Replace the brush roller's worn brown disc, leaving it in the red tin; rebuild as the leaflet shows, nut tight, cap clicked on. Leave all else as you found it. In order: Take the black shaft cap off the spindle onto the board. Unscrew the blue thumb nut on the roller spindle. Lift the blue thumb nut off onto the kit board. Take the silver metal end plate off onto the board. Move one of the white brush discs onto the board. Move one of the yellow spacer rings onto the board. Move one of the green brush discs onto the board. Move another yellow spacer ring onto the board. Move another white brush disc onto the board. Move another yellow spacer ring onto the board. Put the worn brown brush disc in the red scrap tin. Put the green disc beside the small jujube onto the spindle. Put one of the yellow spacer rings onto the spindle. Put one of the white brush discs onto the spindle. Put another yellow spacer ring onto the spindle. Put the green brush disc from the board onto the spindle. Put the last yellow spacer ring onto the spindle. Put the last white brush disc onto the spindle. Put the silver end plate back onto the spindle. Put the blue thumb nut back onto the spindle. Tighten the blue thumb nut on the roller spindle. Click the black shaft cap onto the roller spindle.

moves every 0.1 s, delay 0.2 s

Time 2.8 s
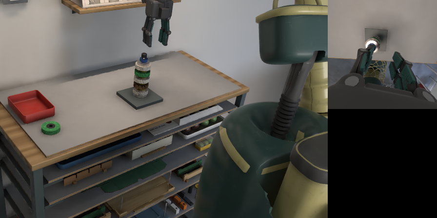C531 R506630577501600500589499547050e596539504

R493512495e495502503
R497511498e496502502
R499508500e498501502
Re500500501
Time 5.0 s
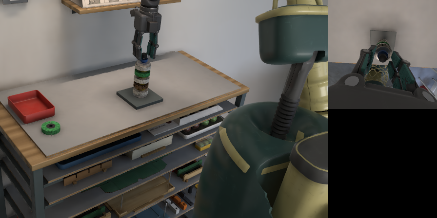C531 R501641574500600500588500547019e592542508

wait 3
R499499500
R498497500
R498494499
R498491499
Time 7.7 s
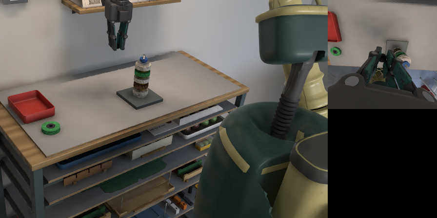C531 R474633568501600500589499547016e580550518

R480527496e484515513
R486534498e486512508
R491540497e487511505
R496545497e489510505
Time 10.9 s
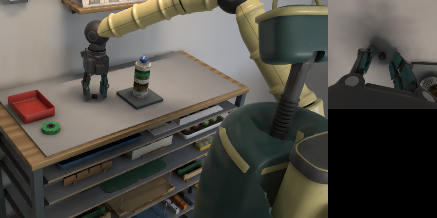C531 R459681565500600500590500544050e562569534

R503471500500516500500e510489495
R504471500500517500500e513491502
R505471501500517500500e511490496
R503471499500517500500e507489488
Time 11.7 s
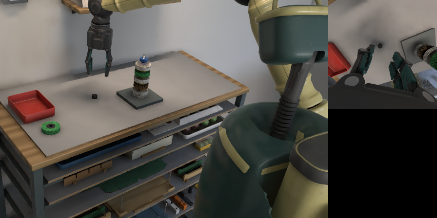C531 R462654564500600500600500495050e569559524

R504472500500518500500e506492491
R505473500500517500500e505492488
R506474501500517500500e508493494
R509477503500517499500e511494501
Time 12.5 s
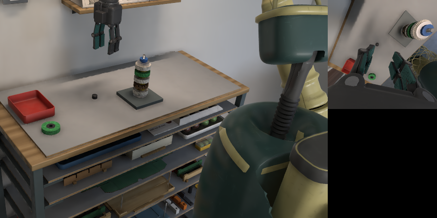C531 R469633565500600500583500445050e578552519

R515494505500517500500e514494506
R517495505499517500500e514494502
R518496504499517500500e511492493
R518498504500517499500e509492489
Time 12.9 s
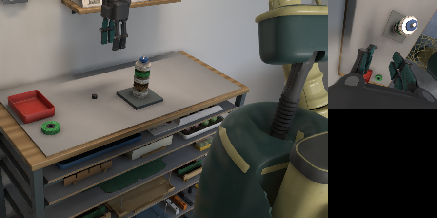C531 R474631567500600500569500428050e581550519

R519498506501518499500e509492489
R521500507500518500500e510492489
R521499507500517500500
R520500505500517500500
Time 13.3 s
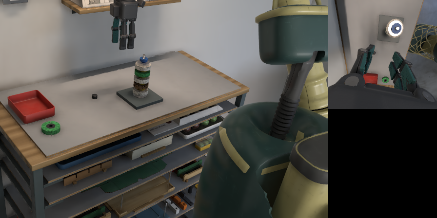C531 R484630569500600500545500411050e587545514

R519500505500517500500
R520500506500517500500
R520500507500517499500
R518501506500517499500e504496490
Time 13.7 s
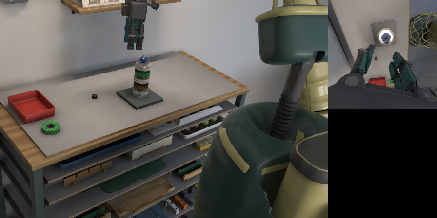C531 R492630571499600500521500402050e590542508

R515503506500517500500e503497491
R512508505500517500500e499498490
R509512503500517499500e494500490
R504513501500514499500
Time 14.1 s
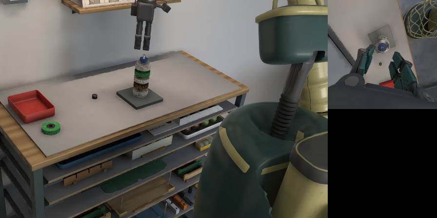C531 R499631574499600500498500400050e592541505

R501511501501510500500
R501507500
R500502500500501500500
hold
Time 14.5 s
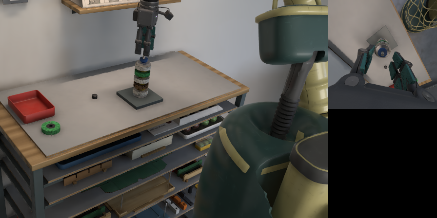C531 R501637574500600500479500402050e588541501

hold
R501504499
R501509499
R500514500
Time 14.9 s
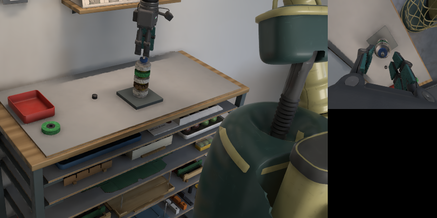C531 R501637574500600500479500402050e588541501

R500516501
R501515500
R501511500
R500506500
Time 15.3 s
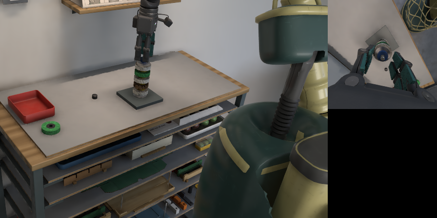C531 R501643574500600500479500402050e587542502

hold
hold
R500500499500500500460
R500500500500500500460
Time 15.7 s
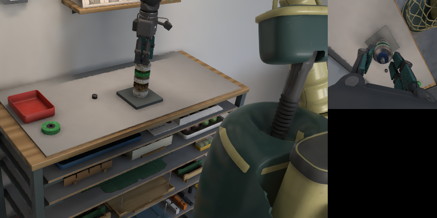C531 R501645574500600500479500402050e586543502

R500500500500500500460
R500500500500500500473
hold
hold
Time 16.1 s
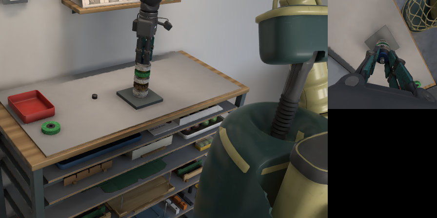C531 R501645574500600500479500402025e586543502

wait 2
R500500500500491500500
R500500500500481500500e512499516
R500500500500477500500e515499520
R500500500500476500500e514500520
R500500500500476500500e513500519
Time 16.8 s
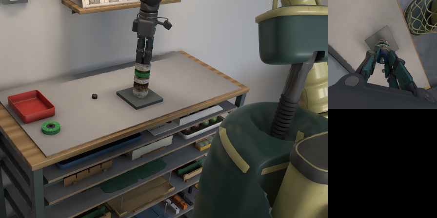C531 R501645574500600500497500400025e590542507

R500500500500477500500e513501519
R500500500500477500500
R500500500500477500500
R500500500500477500500
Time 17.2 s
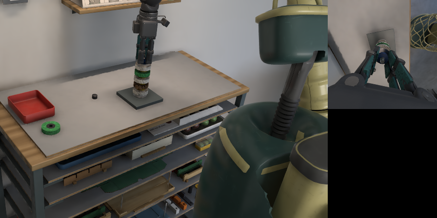C531 R501645574500600500532500405024e596543515

R500500500500477500500
R500500500500477500500
R500501500499479500500e512504521
R501501500499487500500
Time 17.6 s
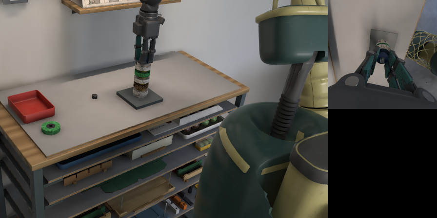C531 R501645574500600501559500419024e599544520

R500501500500495500500
hold
hold
R500500500500493500500
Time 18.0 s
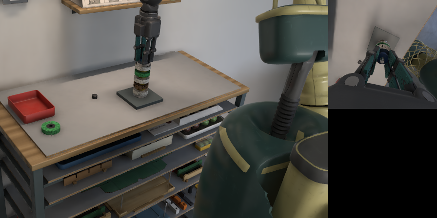C531 R501645574500600500574500433024e602544525

R501500500500484500500
R501499500500475500500
R501499500500469500500e514509526
R501499500500466500500e514511529
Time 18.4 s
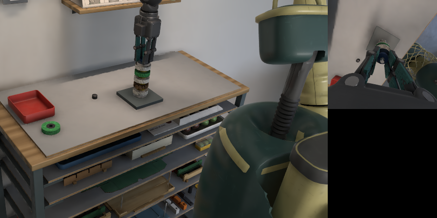C531 R501645574500600500584500446024e605546530

R501499500499465500500e513512528
R501499500499465500500e511512527
R500499500500466500500e510513526
R500499500500466499500e509514525
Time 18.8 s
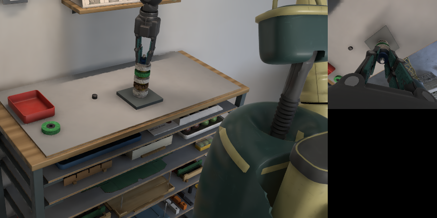C531 R501645574500600501600500495024e611551541

R500499500500465499500e509515525
R501499500499465499500
R501499500499466499500
R500499499500466500500
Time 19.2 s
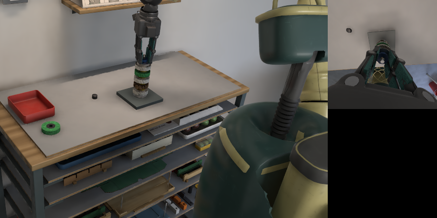C531 R501645574500600501592500539024e614555549

R500499499500465500500e506516521
R500499499500465500500e505517522
R501499499500466500500e505516520
R501499499500466500500e504516518
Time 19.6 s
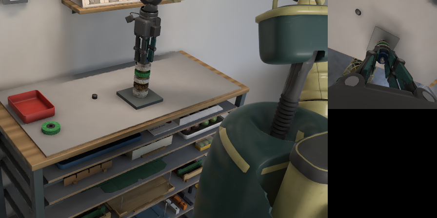C531 R501645574500600500560500580024e617561558

R501499499500466500500e503516517
R501499499500472500500e502513513
R501498499500477500500e501510510
R501498499500475500500e501511511
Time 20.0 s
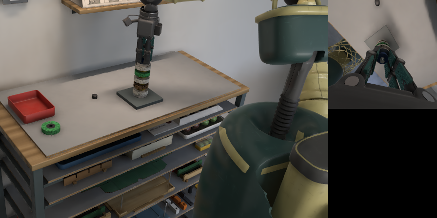C531 R501645574500600500513500599024e620569566

R501498499500469500500e501514513
R501498499500466500500e501515514
R501498499500466500500e500515514
R501498499500466500500e500515513
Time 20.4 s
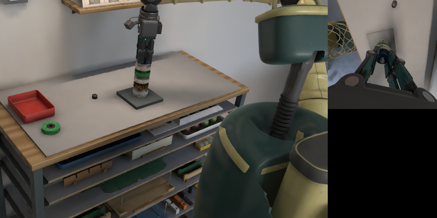C531 R501645574500600500466500594024e621576573

R501498500500465500500e500515512
R500498500500465500500e499515511
R500498499500466500500e499515511
R500498499500466500500e499515511
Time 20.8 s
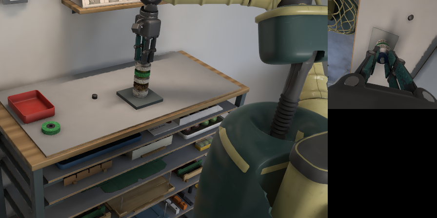C531 R501645574500600500424500564024e621582578

R501498500500465500500e499514510
R501498500500465500500e499514509
R501498499500465500500e499514509
R501498499500465500500e498514509
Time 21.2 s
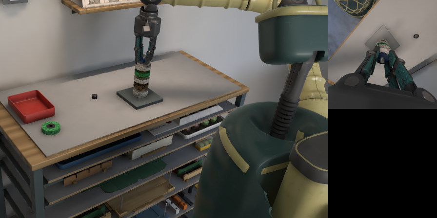C531 R501645574500600500403500524024e621587582

R501498499500466500500e498513508
R501498499500466500500e498513508
R501498499500466500500e498512507
R501498499500472500500e498510505
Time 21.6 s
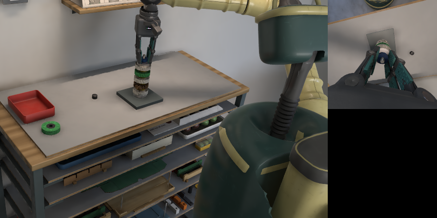C531 R501645574500600500404500473024e621593586

R501497499500480500500e499507504
R501497499500489500500e499503502
hold
hold
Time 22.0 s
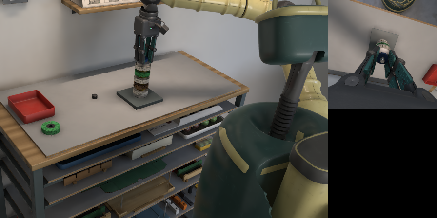C531 R501645574500600500423500436024e620598589

R501497500500487500500
R501497500500473500500e498509505
R501498500500468500500e497512506
R501497500500468500500e497512505
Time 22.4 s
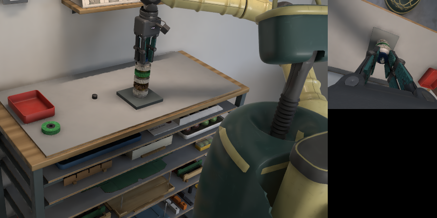C531 R501645574500600500435500424024e620601590

R501497500500468500500e498511505
R501497500500470500500e498510504
R501497500500481500500
hold
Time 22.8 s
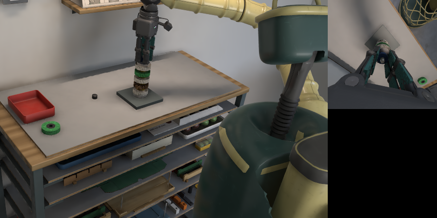C531 R501645574500600500473500404024e619605592

hold
hold
R501498500
R501499500500500500521
hold
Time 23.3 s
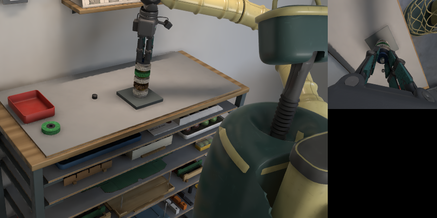C531 R501645574500600500490500401024e618606592

R501499500
hold
R499501499500502500500
R500500499500509500500
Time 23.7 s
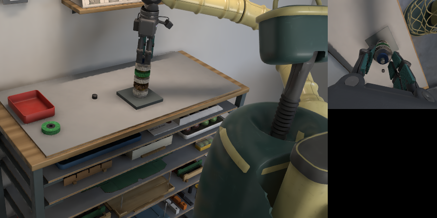C531 R501645574500600500490500401046e619606592

R500500499500517500500
R500500499501526500500e501491496
R499500499500533500500e501490495
R500500500500540500500e502486494
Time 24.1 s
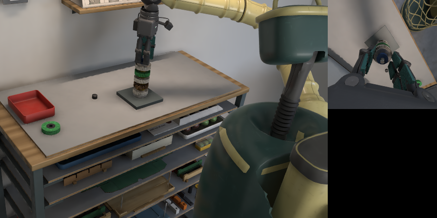C531 R501645574500600500466500406046e619604591

R500499500500546500500e503483492
R500499499500548500500e503481490
R500500499500548500500e503482490
R500499500500548500500e503481489
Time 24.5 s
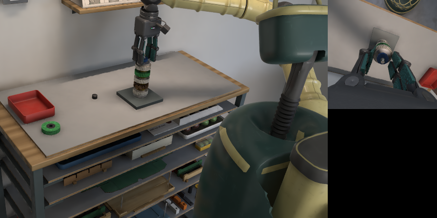C531 R501645574500600500416500446046e620597588

R500499500500548500500e503480488
R500499500500548500500e502480488
R500500500500548500500e502480487
R500499500500548500500e501480486
